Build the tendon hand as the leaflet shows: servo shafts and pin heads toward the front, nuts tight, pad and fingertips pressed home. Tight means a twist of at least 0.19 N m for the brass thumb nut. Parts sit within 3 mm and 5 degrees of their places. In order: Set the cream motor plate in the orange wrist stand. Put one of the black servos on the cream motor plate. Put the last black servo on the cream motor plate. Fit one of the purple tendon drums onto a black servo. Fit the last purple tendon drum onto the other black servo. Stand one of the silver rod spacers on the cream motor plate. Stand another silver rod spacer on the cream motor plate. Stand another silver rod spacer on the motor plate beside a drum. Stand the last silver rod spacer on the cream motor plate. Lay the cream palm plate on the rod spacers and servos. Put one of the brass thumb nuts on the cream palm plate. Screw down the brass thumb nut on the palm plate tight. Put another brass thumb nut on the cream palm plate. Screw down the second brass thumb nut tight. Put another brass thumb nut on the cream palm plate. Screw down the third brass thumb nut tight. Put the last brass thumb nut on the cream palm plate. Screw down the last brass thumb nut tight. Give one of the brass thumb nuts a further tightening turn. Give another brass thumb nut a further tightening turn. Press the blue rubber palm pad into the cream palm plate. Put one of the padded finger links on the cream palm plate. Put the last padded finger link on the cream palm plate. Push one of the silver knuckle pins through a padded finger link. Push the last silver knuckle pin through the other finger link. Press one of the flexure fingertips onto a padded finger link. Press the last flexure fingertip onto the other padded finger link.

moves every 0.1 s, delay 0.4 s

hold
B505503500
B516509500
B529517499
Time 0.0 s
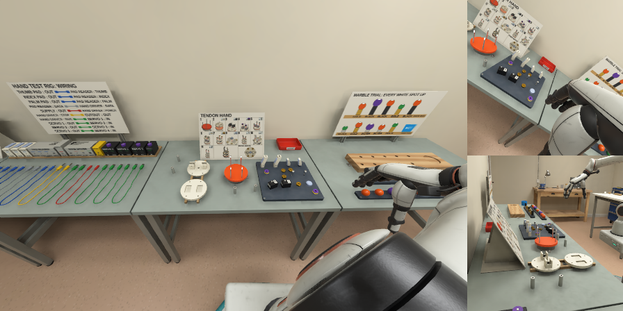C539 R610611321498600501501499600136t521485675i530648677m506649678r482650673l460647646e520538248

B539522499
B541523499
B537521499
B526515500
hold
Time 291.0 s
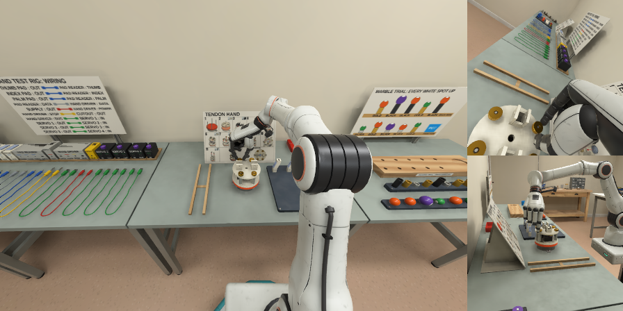C539 R508628404499600498402499522008t521545677i522585678m509562606r486557594l469555585e537548299

R499499500500505499500
R498499501499513497500i499501500
R497499497498518495500
R495499491499518495500t501502499
R494499488500513497500
R496498488t504505499
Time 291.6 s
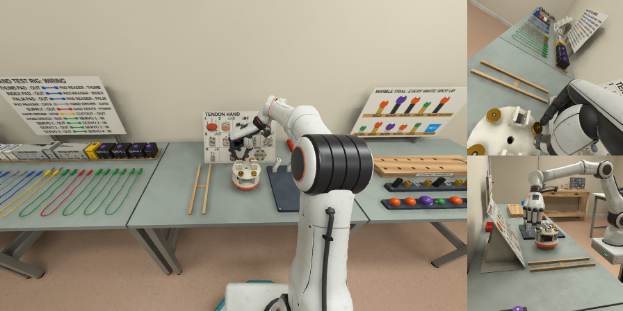C539 R507628404500600498404501527009t521544677i522586678m509562605r486557594l470555585e537548298

R501498490t504507499
R508499493t503506499
R511499498
R510499502t499499500
R509500505500500499500i500496499
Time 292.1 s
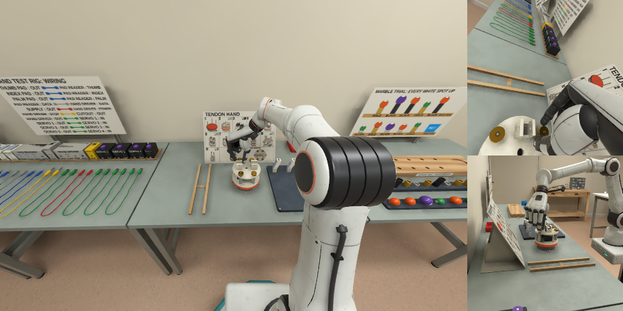C539 R506628400505600495412507548009t521544677i522587678m509562605r486557594l470555585e535544290

R509500506
R507500507i501491498
R504501508i501489497
R499501506i501488497
R493499503i501490498
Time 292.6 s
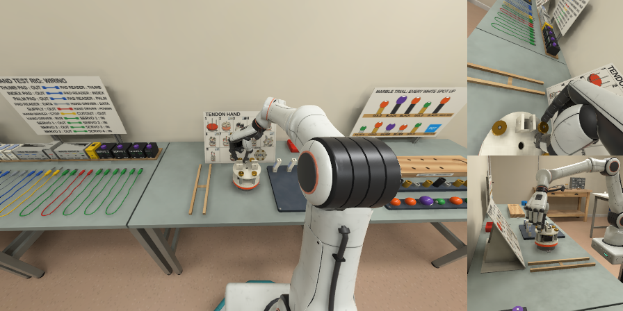C539 R509628400504600495412506547010t522547676i521594679m509562605r486557594l470555585e536543289

R491498498i501492498
R493498492
R495499489i500498500
R496499487i500498500
R501499489t503504500i500498500
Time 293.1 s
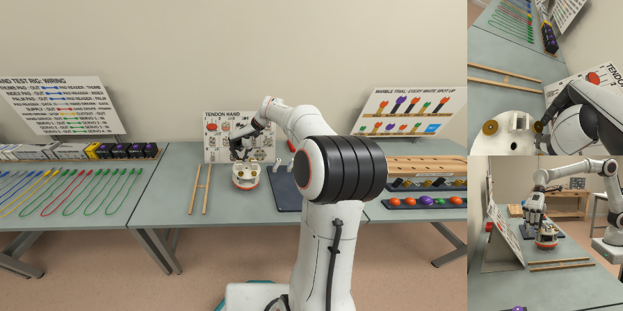C539 R508628403505600495412507548006t521545677i522584677m509562605r486557594l470555585e535545292

R507499493t503505499i500498499
R510499497t501501500
R510499501t499500500i500497499
R510499505t499499500
R510500508t499499500
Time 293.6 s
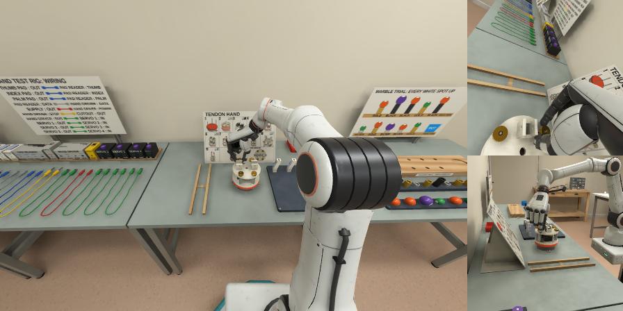C539 R507628398505600495412507548006t522546677i522586678m509562605r486557594l470555585e535543288

R509500509i501491498
R506500509i501489497
R500500507i501488497
R494500505i501488497
R491499499
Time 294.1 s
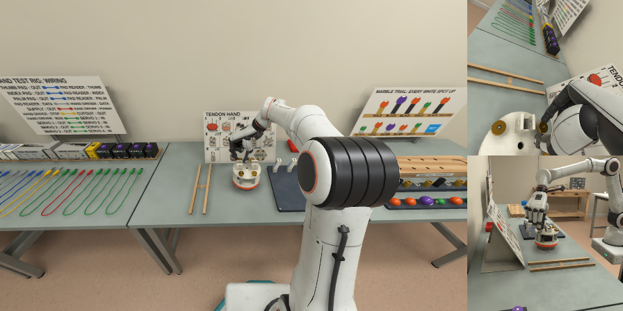C539 R509628400504600495412506547010t521546677i521593679m509562605r486557594l470555585e536543289

R492499492
R494498488i500498499
R496498487t504504499
R502499490t504506499i500498500
R508499494t503506499i500499500
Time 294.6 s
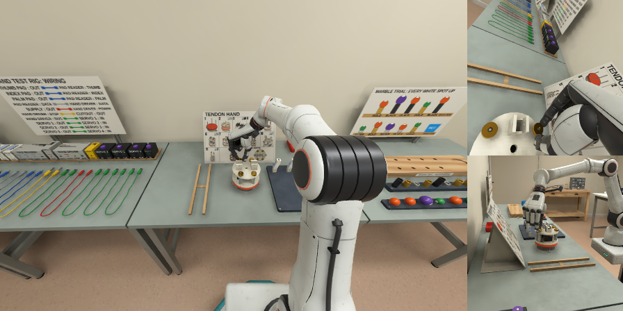C539 R507628403505600495412507548008t519543677i523583677m509562605r486557594l470555585e535545292

R511499499t500502500i499500500
R511500502t499499500i500498499
R511501505i500496499
R510501507
R509501505
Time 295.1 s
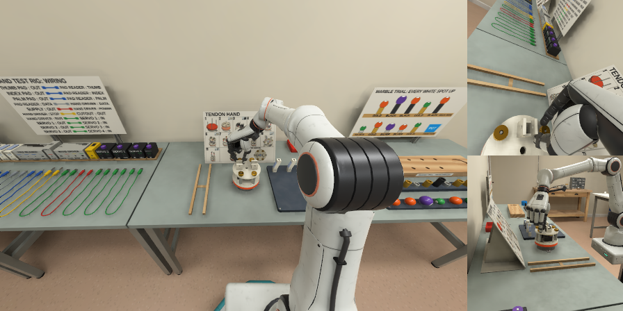C539 R507628399505600495412506548006t522547676i522587678m509562605r486557594l470555585e535543288

Ri501489497
hold
Ri502486496
R504500499i502485496
R504500502i502484496
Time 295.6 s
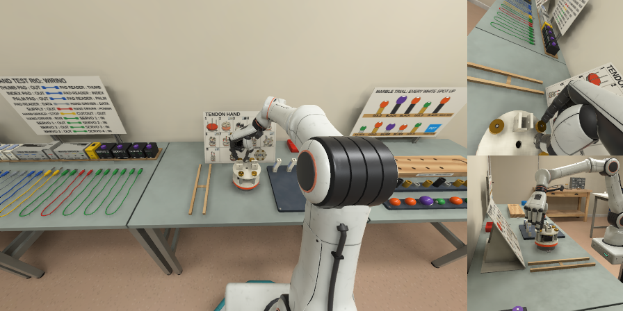C539 R510628401504600495412506547010t522546676i521593679m509562605r486557594l470555585e536544290

R503500505i502483496
R499500506i502483496
R494500504i502485496
R493499498
R494499492
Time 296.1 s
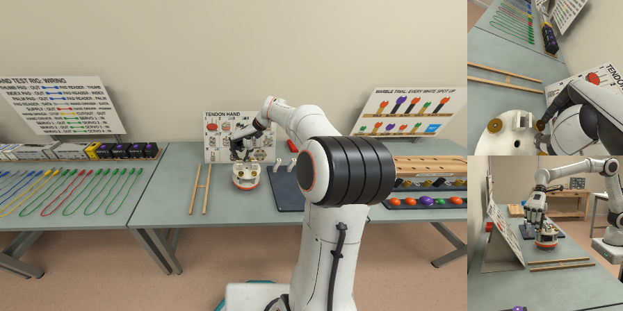C539 R510628402505600495412507548008t522546676i521590678m509562605r486557594l470555585e536544291

R495499488i500495498
R496499486t503503500i500495499
R501498488t504505500i500495499
R508498492t503506499i500496499
R511499497
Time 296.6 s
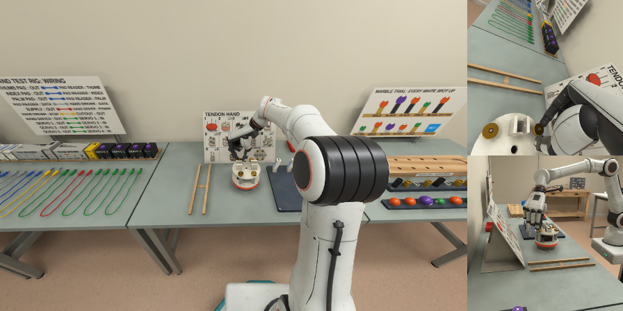C539 R507628402505600495412507548008t518543677i523582677m509562605r486557594l470555585e535544291

R512499501t500500499i500495498
R512499505t499498500
R512500507
R510500509i501489497
R506500510i502486496
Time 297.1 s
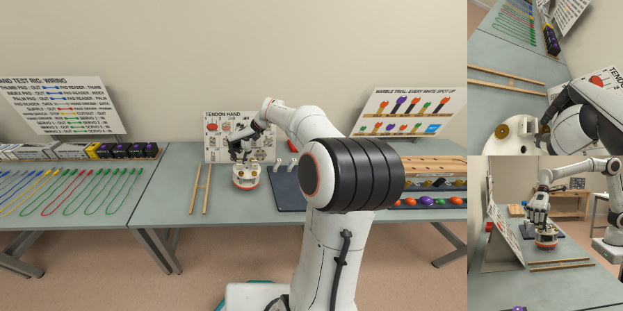C539 R508628398504600495412506547006t522548676i522588678m509562605r486557594l470555585e535543288

R500501508i502485496
R494500504i502486496
R492499498
R493499492i501493498
R494499488i500496499
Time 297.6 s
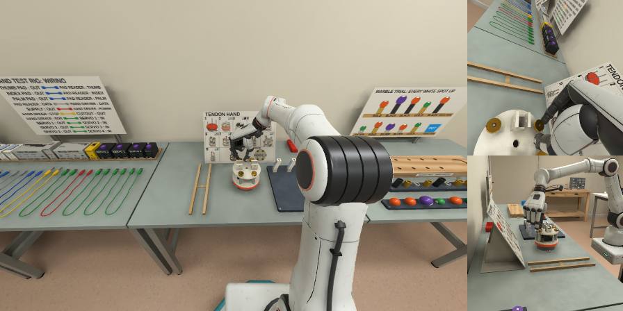C539 R509628403505600495412507547008t521546676i522589678m509562605r486557594l470555585e536544291

R496499486t503504500i500496500
R502499489t504506500i500497500
R508499494
R511499499t501501500i500499500
R511500502t499499500i500497499
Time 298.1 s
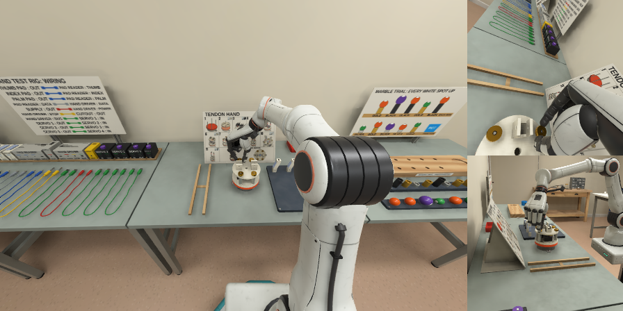C539 R506628400505600495412507548009t519542677i523583677m509562605r486557594l470555585e535544290

R512500505
R512500508i500494498
R510500509
R507499509i501488497
R503499507t500494500i500493497
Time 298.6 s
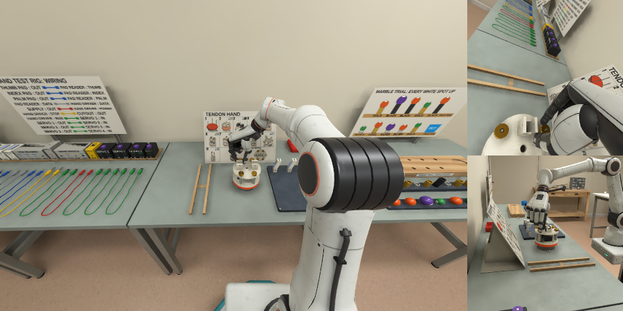C539 R508627399504600495412506547008t522547677i522589679m509562605r486557594l470555585e535543288

R497498503i501495497
R495498496502500502500i500498497
R495498492504500506500t500498500
R498498492503488506500i499502500
R500499497501471503500i499503501
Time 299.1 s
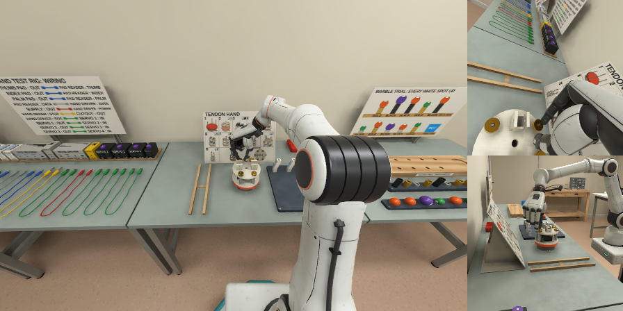C539 R509627403505600495412507548012t521542677i522588677m509562605r486557594l470555585e535545292

R501501501500461501500i499505502
R501501501499458500500i499504502
R501500500498458500500
R500500499498468500500
R500500499498484500500i500501500
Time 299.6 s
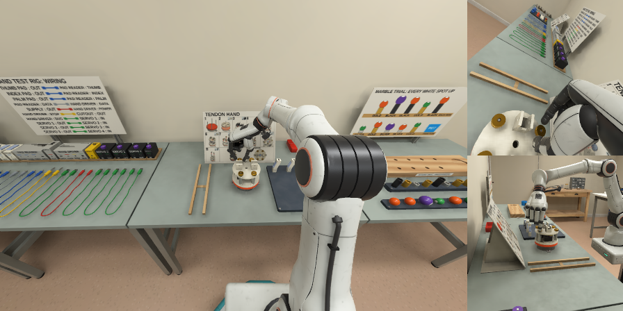C539 R507627401499600500401499514014t521540677i522590677m509562605r486557594l470555585e537548298

hold
hold
hold
R501501500t500504499i500498499
R502503500499500499500t501508498i501494498m500500498r500500498l500501498
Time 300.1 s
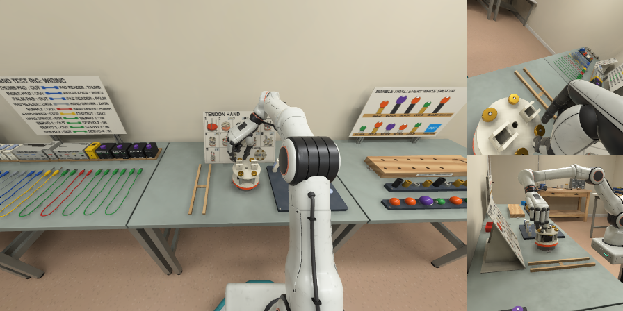C539 R507627402499600499405499468016t521540677i522592678m509562605r486557594l470555585e536558312

Rt500503500i500498500m499500500r499500500l500500499
Rt500506499i500495499m500500498r500500498l500500498
Rt501511497i501490497m500500495r500500496l501501496
Rt502518495i503483495l501501496
Rm500500495r500500496l501501496
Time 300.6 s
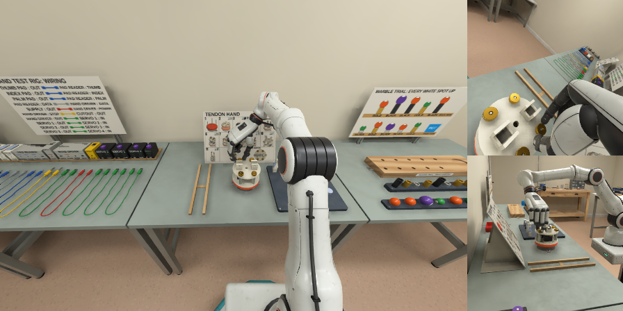C539 R507628402500600497405500468010t522544676i522589677m509562604r486557593l470556584e536559313

R500499499500510500500i502486496m500500496r500500496l500501497
R500499499500526500500t502516495m500500496r500501496l500501497
R501499499501538500500t502516495i502487496m500500496r500501496l500501497
R501499498501543500500i502487496m500500496r500501496l500501497
R500499498502544500500m500500496r500501496l500501497
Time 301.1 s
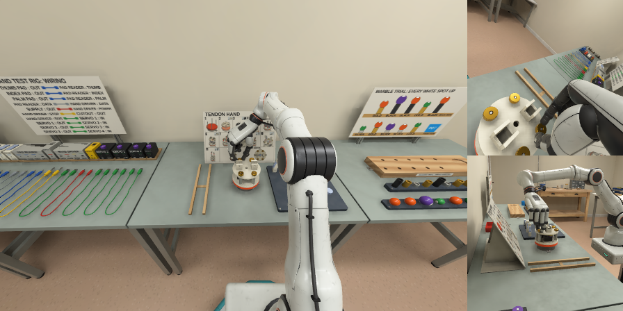C539 R507628402500600497405500470004t522548676i523585676m509562598r486557588l470557579e536559313

R500499498502542500500m500501496l500501497
R500498499503537500500t505517495i502487496m500501497r499502498
R500498499502534500500
R499498498502530500500i502487496m500501499r500502499
R499498498502518499500r500501499
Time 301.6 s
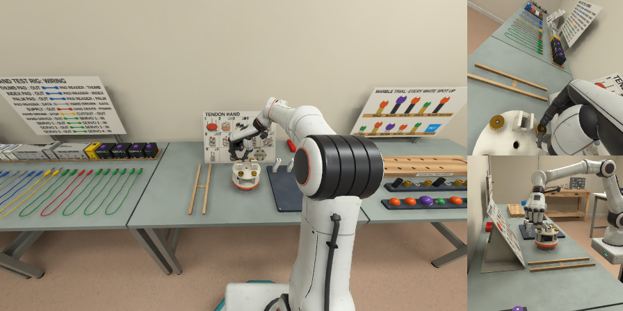C539 R507628401499600496409501541002t518549675i523582676m509562592r486559581l470559574e536546295

R499498498502506499500
hold
R499498499
Rt507513496i502489496
Rt502505499i500496499
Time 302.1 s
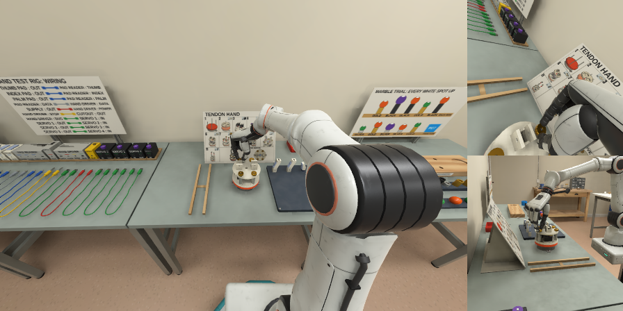C539 R507628401498600498439500579004t515548675i523583677m509564589r486561580l470559572e534540279

R500498499500501500500t500501500i499500500
Rt501500500i500501500
Rt502500499i500501499
R500498499t502500499i500501499
Rt503497500i500504500m500499502r500499502l500499502
Rt505496501i499507501m500501505r500498506l501496504
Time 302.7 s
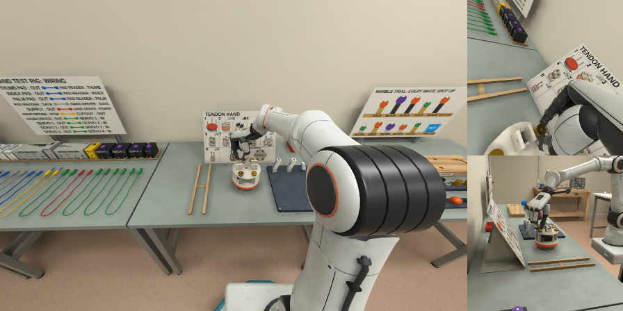C539 R507628401498600499439500579008t514545676i522585678m509564589r486561580l470559572e534540278

Rt507496501i499505501m500500507r500498505l501498507
Rm500496508r500498509l500499505
Rt502499500m500498509l500499503
R501497499500499500500m500500507r500499507l500500502
R501488498500497500500m499502505r500500503l500500502
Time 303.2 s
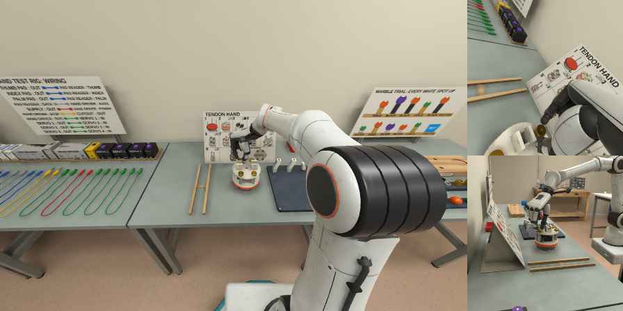C539 R507628401498600499439500580014t517542676i522590677m509564591r486560582l470557574e534540278

R502478498500493500500m499500503r500500502l501500502
R502476495500484499500r500500501l500500502
R502479490499476499500l501500503
R501484483499471499500m500500501
R501488477499468498500
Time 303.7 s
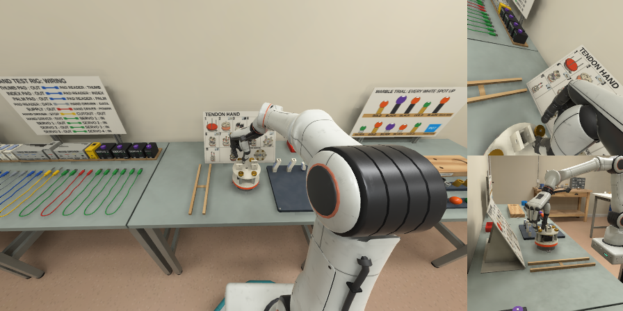C539 R507626401498600499438500578017t521540676i522593678m509562603r486557593l469556581e534540278

R500493473498466498500l500500501
R500496472498466498500
R501499472498467498500
R501502472497467498500
R500506475497468498500
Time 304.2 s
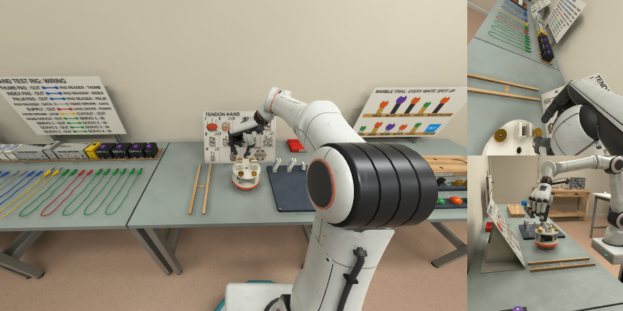C539 R508616395502600500410502544016t521540676i522593678m509561605r486557594l470556584e536540281

R498511478497469498500
R499516485497473498500
R501519492497480498500
R501522496497489499500
R500522498
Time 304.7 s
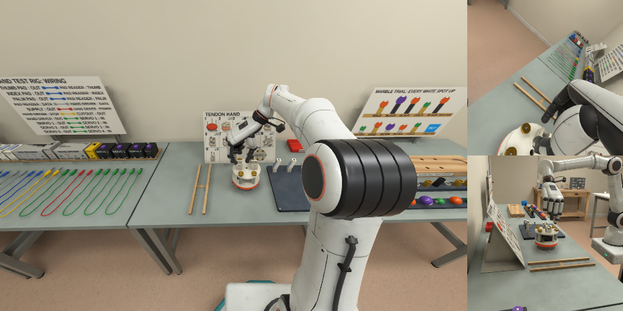C539 R508616382506600502402506483016t521540676i522593678m509561605r486557594l470556585e535542285

R501514499
hold
hold
R502500494t500501500i500498500
R504502491t500504500i500496500
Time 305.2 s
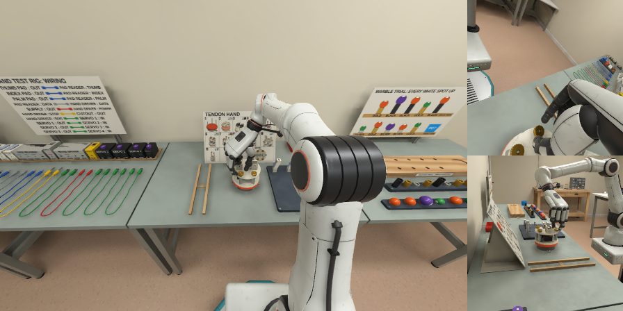C539 R507626378507600502411507454016t521540676i522593678m509561605r486557594l470556585e534545292

R508501497i500496500
R509500505i500496500
R506500508t500503500
R502500508t501505499i501491498m500500499r500500499l501500499
R500500509t501514496i502480494m500500496r500500496l501500496
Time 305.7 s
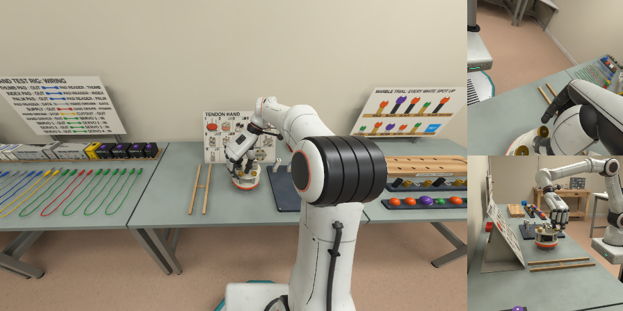C539 R508628376507600501411507454013t521542676i522591678m509561605r486557594l470556585e534544291

R500499509t502522493i504470490m500499495
R499498508t501516495i503472491m500500495r500500496l501501496
R496498506t500509497i503475492m500500495r500500496l501501496
R493499502m500500496r500500496
R494501496t499506498i503481494m500500496r500501496l500501497
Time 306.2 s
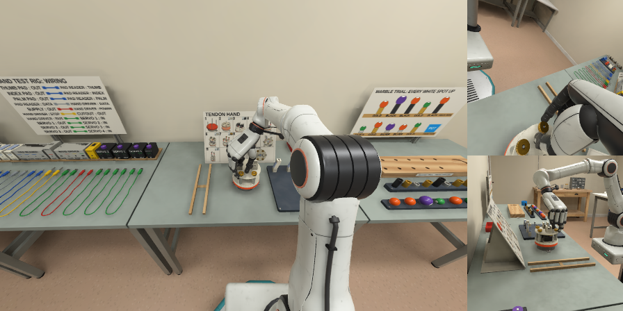C539 R509628379507600500411506454007t522549675i522593679m509562604r486557592l470556583e535546294

R499502490m500500496r500501496l500501497
R504504487t501500500i501495499m500500496r500501496l500501497
R508505487t503503500m500501496l500501497
R512505488t505501500i500500501r499501497
R513506495t504500501i499503502m500501497r499502498l500501498
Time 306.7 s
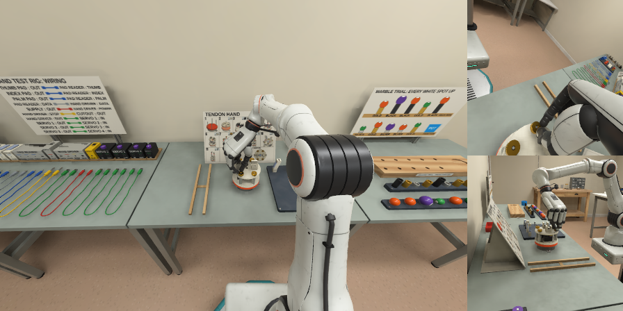C539 R505627380507600501411507454000t522557672i523578675m509561596r486557586l470557577e533546295

R513507502t502497501i499504502m500502498
R510507507t501495501i499504501m500501500r500502499l501500500
R507508509t500493502i499507502m500499510r500498508l501497507
R504509510i499505501m500498509
R501509511i499503501l500498506
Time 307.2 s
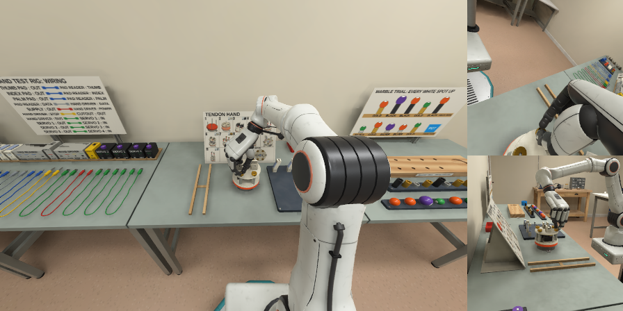C539 R508626377506600502411506454000t521554674i523579676m509563590r486559581l469559573e535544292

R498509509m500500503r500500503
R496509506m500500503r500500503l500500502
R494508501m499500503r500500503l501500502
R493508496m499500503r500500503l501500502
R497503490i499500500m500500503r500500503l501500503
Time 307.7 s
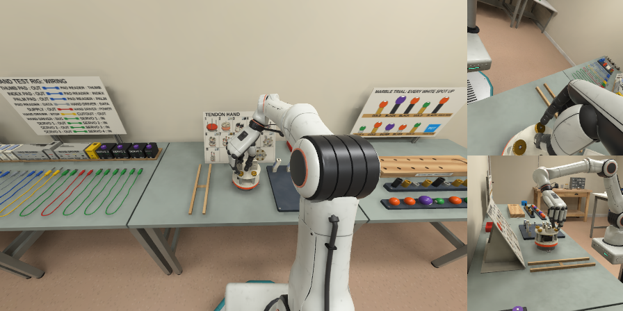C539 R508625380505600500411505454008t521546676i522588678m509562599r486557588l469556580e534546296

R503500488i500499500m500500503
R506499489i500498500m500500503
R508499492
R509499498t502504499
R509499505
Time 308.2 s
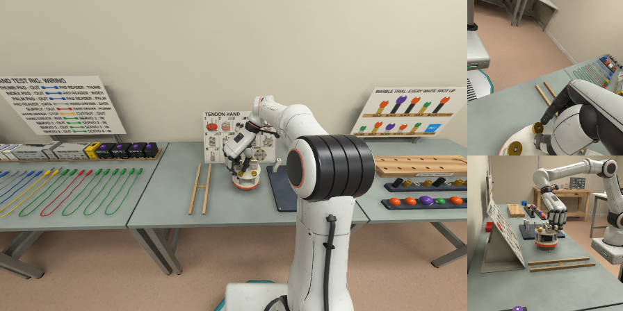C539 R506628379507600501411507454010t520544677i522589679m509561603r486557593l470556583e533546294

R506499508t500501500i500499499
R503500509t499499500i500496498
R500501509i500492498
R499500510t500499500i501489497
R497499508i501487497
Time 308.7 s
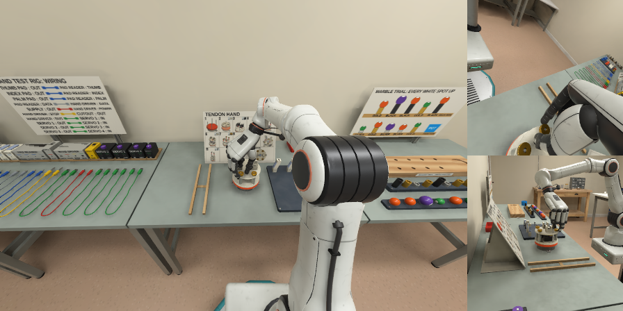C539 R510628378507600501411506454009t522547676i522592680m509562606r486557594l470556584e535545293

R495499504t500496500i501490497
R496499499t500494500i500493497
R498499495
R500498492i500499499
R502497492
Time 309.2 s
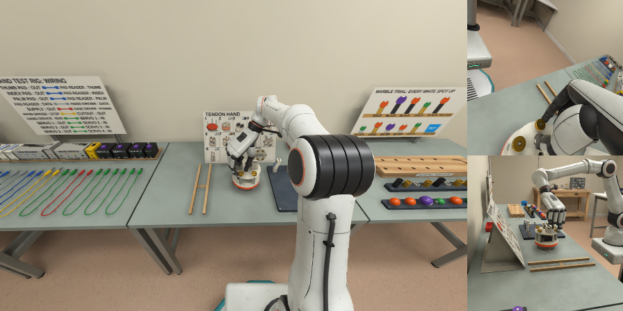C539 R508628381507600500411506454011t521546676i521594679m509562606r486557594l470556584e534546296

R503498495i499501500
R502499497i499502500
Ri499502501
Ri499503501
R500498499
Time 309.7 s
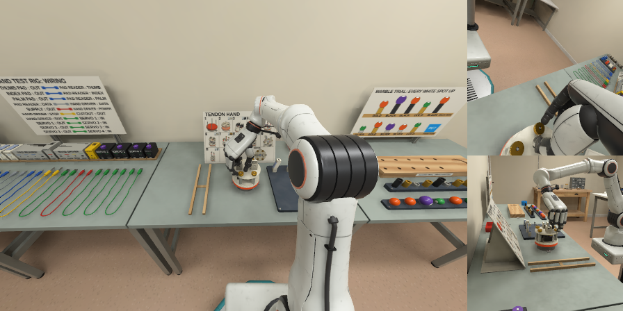C539 R507627379507600501411507454014t521540676i522588677m509562606r486557594l470556584e534545293

R501489499500503500500
R501480499500508500500i500502500
R502480499500516500500
R502485500500524500500
R502487502501530500500
R503486504501533500500
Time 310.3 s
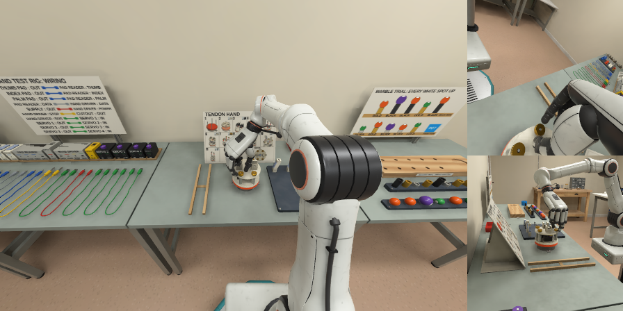C539 R507626378507600501411507456015t521540676i521591678m509562606r486557594l470556584e534545292

R504487506501534500500
R506489508501534501500
R507491510502534500500
R509494510502534500500
R508497511502534500500
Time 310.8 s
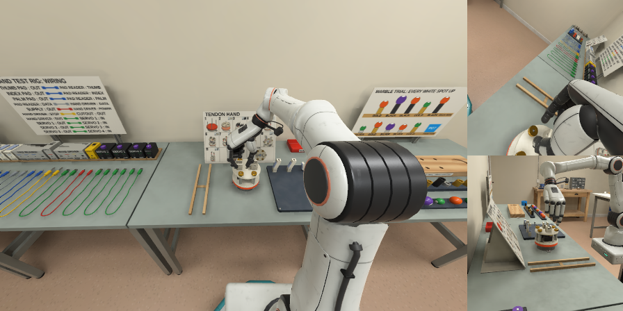C539 R509616379508600496401508507016t521540676i522593678m509562606r486557594l470556584e536540279

R508499512502534500500
R507500512502532499500
R507501511502532499500
R507502511502532499500
R506503510502530499500
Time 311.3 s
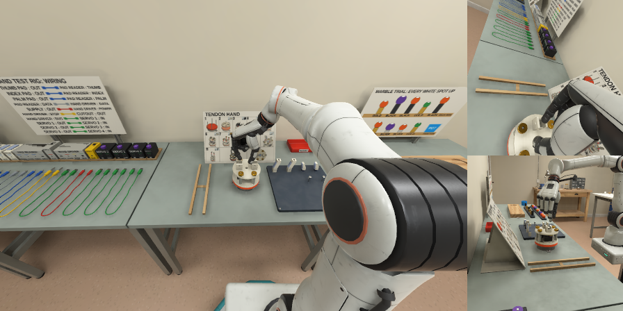C539 R512613384504600492421508561016t521540676i522593678m509562606r486557594l470556584e535538269

R506503511502529499500
R506504510501529499500
R506504510501530499500
R506503511501531498500
R507503511501532498500
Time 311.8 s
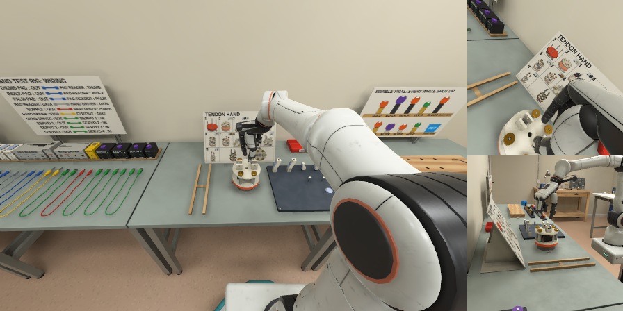C539 R515615390499600491475508597016t521540676i522593678m509562606r486557594l470556584e535537263

R507505511500532498500
R507506510500533498500
R507507510500533499500
R507507509500531499500
R505510506500526498500
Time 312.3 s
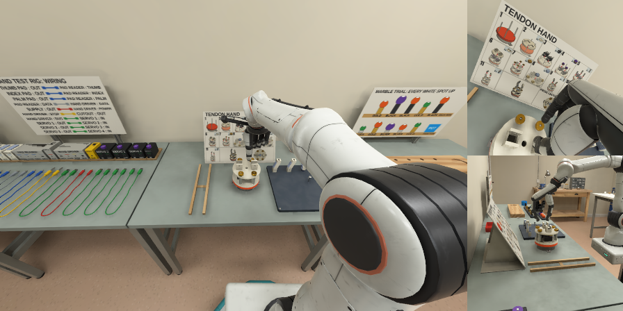C539 R518617395495600494527508596016t521540676i522593678m509562606r486557594l470556584e533537267

R503514503499519498500
R502519501499510499500
R501519501
R501511499
R501503499
